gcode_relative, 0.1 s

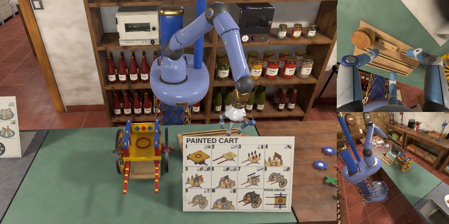R 464 241 143, 0 -11 -99, 8 -99 11, 70, tips 0 -43 147, 37 21 147, -37 21 146. Base. Camera 1361 -47 937, -80 1 -60, 3 100 -2

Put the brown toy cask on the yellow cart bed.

G91 G1 X-4.9 Y20.5 Z-2.2 A1.5 B0.2 C0.1 S69.9
